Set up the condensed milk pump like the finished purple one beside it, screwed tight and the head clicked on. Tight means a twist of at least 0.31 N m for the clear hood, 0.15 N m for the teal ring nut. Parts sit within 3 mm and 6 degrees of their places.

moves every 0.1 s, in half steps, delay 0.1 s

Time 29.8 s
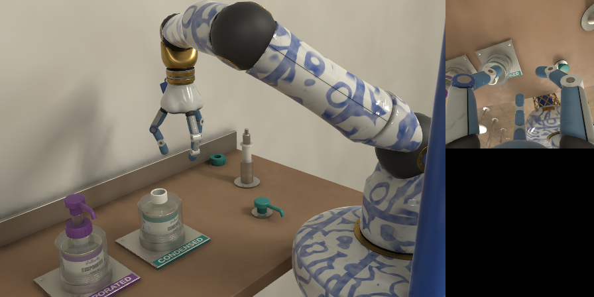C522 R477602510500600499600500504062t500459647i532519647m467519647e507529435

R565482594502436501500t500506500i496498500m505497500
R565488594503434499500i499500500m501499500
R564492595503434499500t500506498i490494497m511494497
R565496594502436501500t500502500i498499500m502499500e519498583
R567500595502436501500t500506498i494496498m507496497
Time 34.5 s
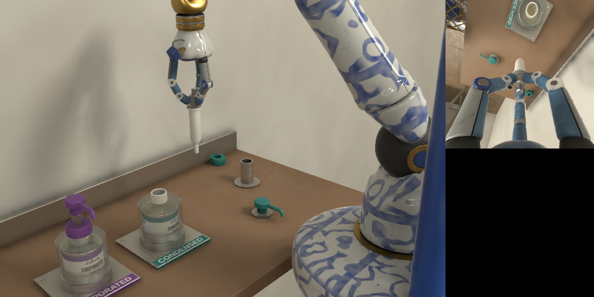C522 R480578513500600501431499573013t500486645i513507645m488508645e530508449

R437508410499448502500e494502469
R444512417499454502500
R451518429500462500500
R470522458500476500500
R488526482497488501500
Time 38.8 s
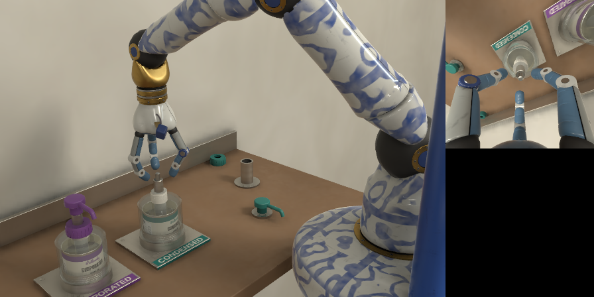C522 R463607491499600501402499520051t500466646i529517647m472516646e522513442

R504478592503464502500m497502500e489510545
R507490605503462502500
R508496606505462503500
R513502607505462503500
R517506608505460503500
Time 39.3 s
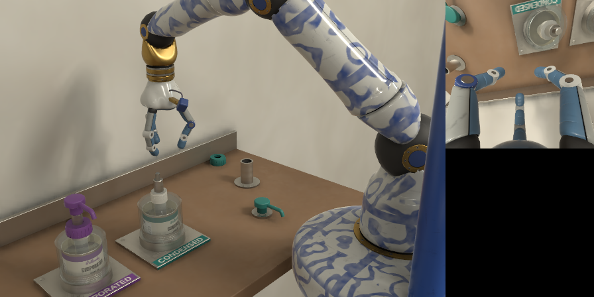C522 R464603515497600503401498488058t500463646i532518647m468519646e520516455

R520510607506460502500
R524514605506460502500
R526516601506462502500
R530518599506462502500e504532563
R533522599506460502500e507534562
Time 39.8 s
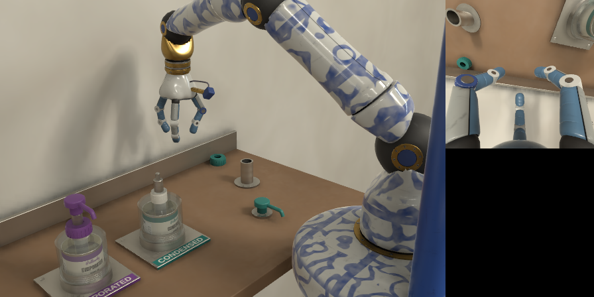C522 R470606543495600505412498453058t500463646i532518647m467519646e519523473

R537524596506460502500e512534565
R539528596506462502500e518536567
R542532593508462503500e521540567
R544536592509462501500e524542564
R547540589509462501500e524546562
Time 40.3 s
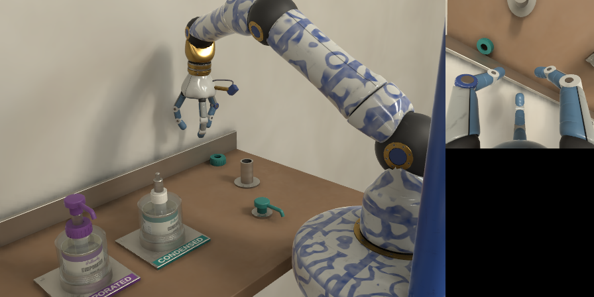C522 R481614568492599507435500424058t500463646i532518647m467519646e522533491

R547548584507460500500
R546556579507460500500
R541566565509462501500
R533574551509466501500
R521568530507476500500
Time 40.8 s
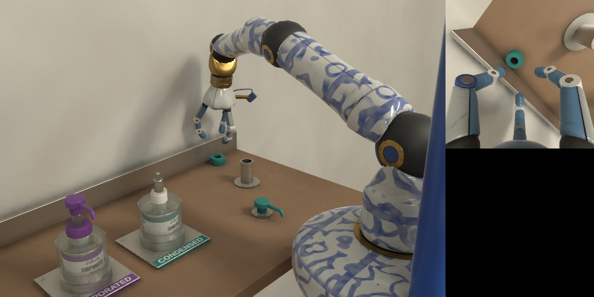C522 R492628589490599510465505406058t500463646i532518647m467519646e530548508

R508552513504486501500
R499528502503494499500
hold
hold
hold
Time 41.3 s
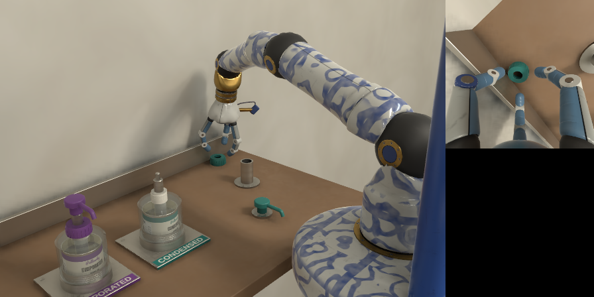C522 R494638591489599511475508404058t500463646i532518647m467519646e531555512

hold
R492518504t500501500i498499500m502499500
R484536509t500506499i491495498m508495498
R487542508t500502500i497498500m503498500
R495536504t500508498i490494497m510494497
R499522502t500502501i499499501m501499501
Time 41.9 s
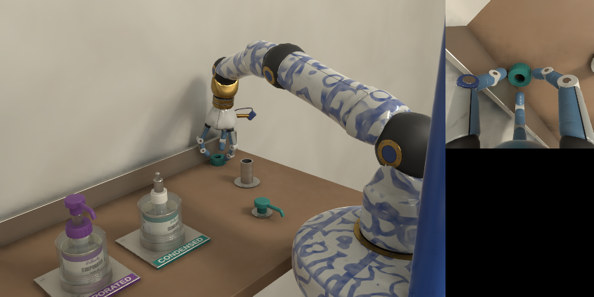C522 R492644593489599511474508404048t500467646i527516646m472516645e531562513

Rt500503501i497499501m502499501
R500502500t500502500i496498500m504498500
Rt500514495i481489492m519489492
Rt500524489i470482482m530482482
Rt500527487i468481479m532481479
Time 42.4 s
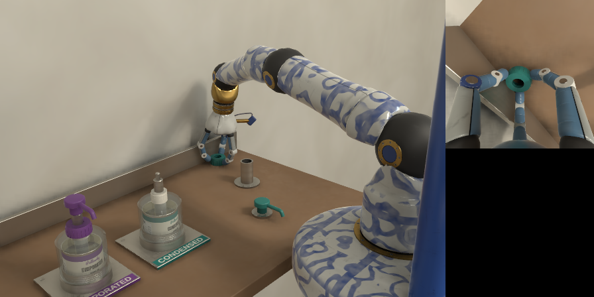C522 R492646593489599511474508404042t500470646i524514646m475515646e531563514

Rm531481480
Ri470483480m530481481
R501498498
R504484491t500525488
R506464477
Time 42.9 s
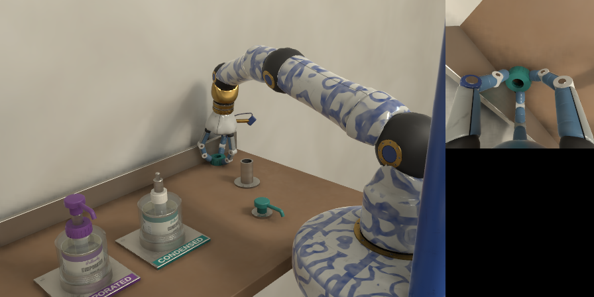C522 R492646593489599511474508404039t500471645i522513645m477514645e531563514

R501444452
R494434426500496500500
R487434412498484499500e490396436
R483438407498470499500e497408436
R479442405498462499500e505418438
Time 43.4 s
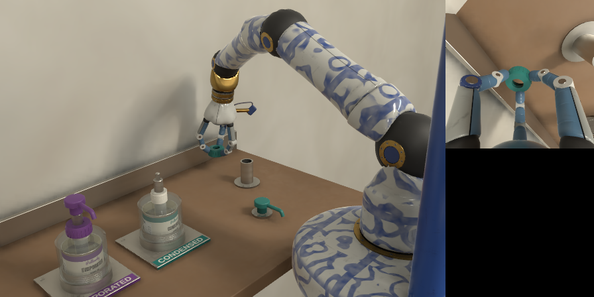C522 R491633579488599511479509403039t500471645i522513645m477514645e529540502

R476444402498458499500
R474446401498458499500
R472448402498460499500
R472450402498460499500e527448453
R470452401498458499500i471482481m529480481e533454462
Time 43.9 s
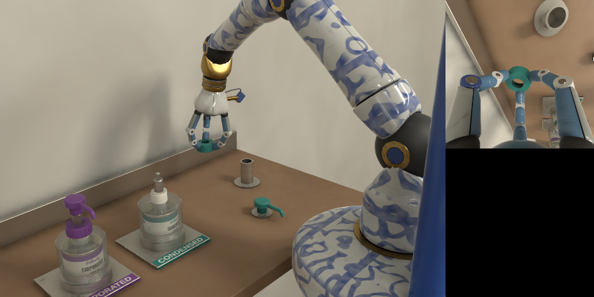C522 R485618553485599507514509401038t500471645i522513645m477514645e532520486

R470452401498458499500e533458464
R468454400498460499500
R468458400498460499500
R468460400498460499500
R467464399498460499500
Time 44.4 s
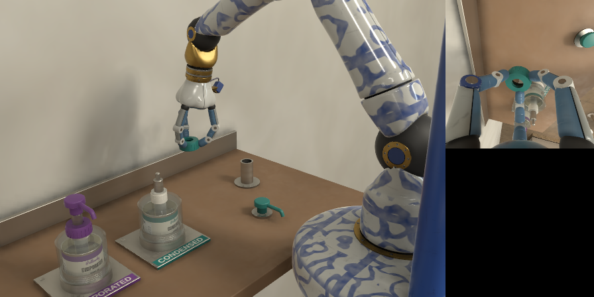C522 R477607527484599501549509413039t500471645i522513645m476514645e540509475

R465466397498458499500
R466472396498458499500e513488480
R467478399498462499500e513492492
R469492410498468499500e503496495
R472512423497474501500e493502496
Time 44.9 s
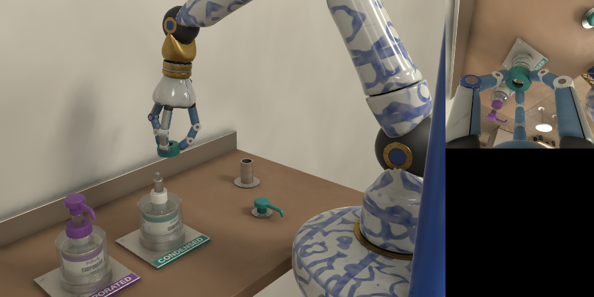C522 R468599499485599495577508437039t500471645i522513645m476514645e543504468

R482532452497484501500i472481481m529480481e486506503
R493544481e488510514
R499546497e492512523
R500540500e493512524
R500524500e497506515
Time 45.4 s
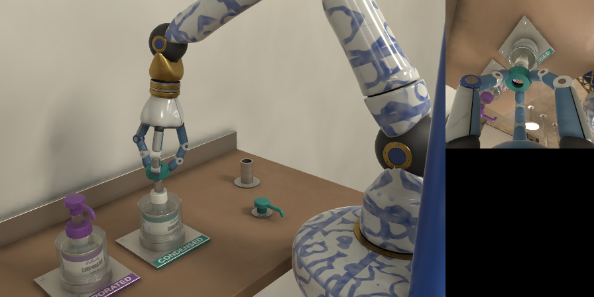C522 R464607488486599492584507447039t500471645i522513645m476514645e540506470

Re501502506
hold
hold
hold
R502500501499500504500
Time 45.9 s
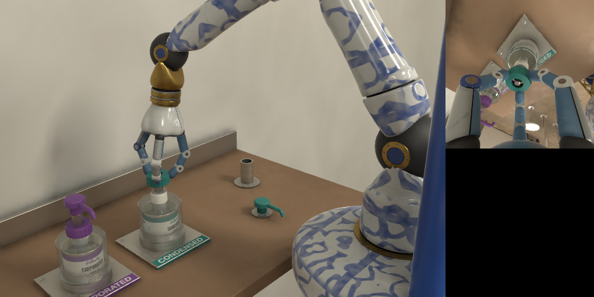C522 R464610488486599492584508447039t500471645i522513645m476514645e540507472

R503502502500500507500
R503506502e511500512
R502510501m528479481e505506518
R499516502e499508516
R500520500e496508514
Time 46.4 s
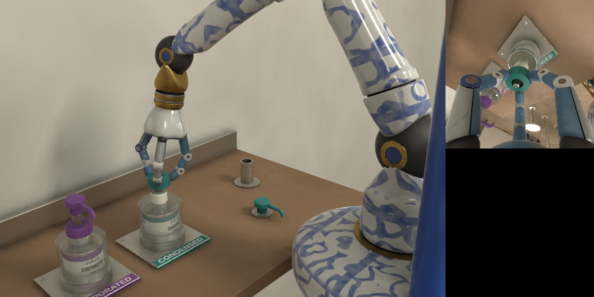C522 R464612489483598492584510447039t500471645i522513645m476513645e542507474

R500524500e494508516
R500522500e494510516
R500514500e498508513
R502506501e501504510
hold
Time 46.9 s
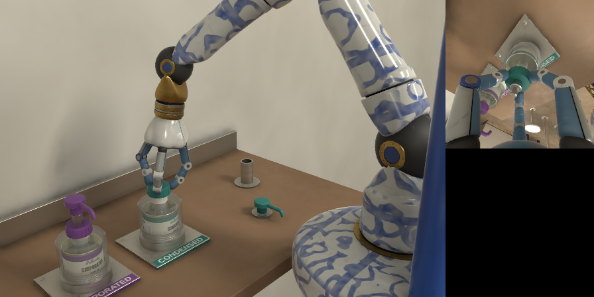C522 R464616488483598492584510447037t500471645i520512644m476513645e541510477

Rt500523490i478483485m528481483
Rt500519492i475486484m528486484
Rt500520491i474486483m529485482
hold
R499496502e504502505
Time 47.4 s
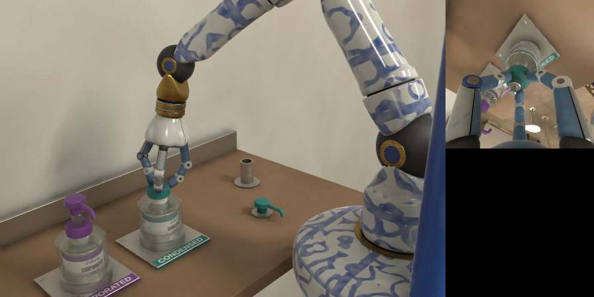C522 R464615488482598492584511447032t500475643i519510644m478512644e541509478

R499482502e512500508
R499470502
R496468499t500514494i478486486m519489489
R497474501t500510497i494496499m511490495
Rt500504500i499499501m504494499
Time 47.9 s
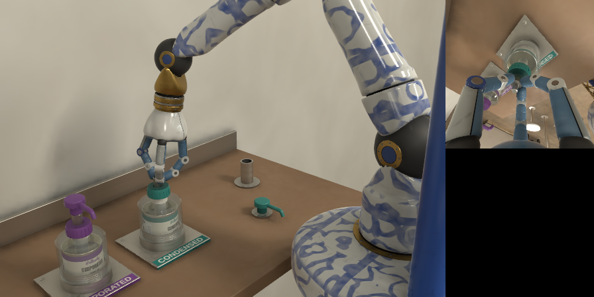C522 R464612489484598492584510447011t500482642i507505639m490510641e543509479

R500490500t500495503i508505505m493498503
Rt500491505i512509508m489503506
Rt500489504i515510506m486506506
Rt500494503i511506504
Rt500494501i508505502m492504502
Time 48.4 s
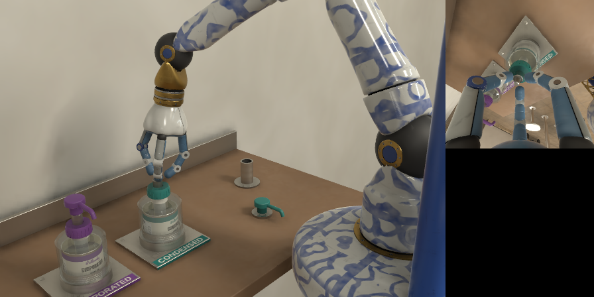C522 R464610489483598492584510447026t500477646i517510645m482510645e544508478

hold
Rt500498500
Rm499501500
R500500500501498498500t500496500i504502500m497502500
R498500499504490493500t500491500i509504500m492505500
R496500499508482488500t500490500i509505500m491505500
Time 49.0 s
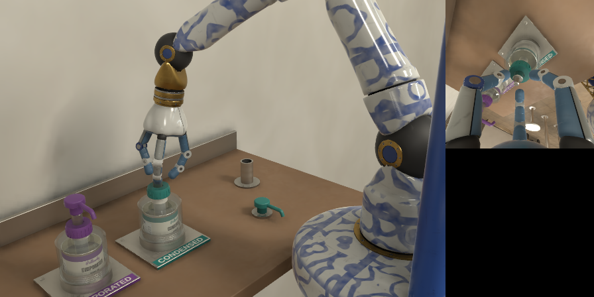C522 R464610489483598492584510447039t500472647i523514647m476514647e544508478

R494502498509478487500
R494504498509476487500
R496506499509478487500
R496508499508482488500
R497512498506488492500
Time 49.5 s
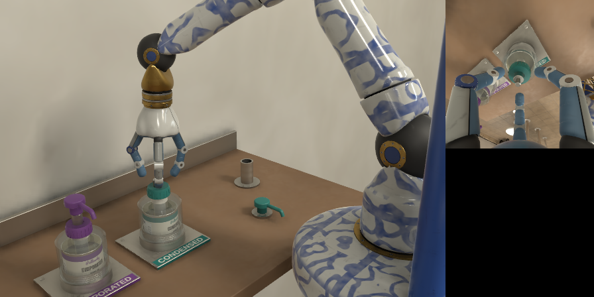C522 R463611488496600497594503465059t500462647i532519647m468519647e538511478

R498514499503492495500
R500518500
R500522500
R500520500
R500516500t500504500i496498500m504498500
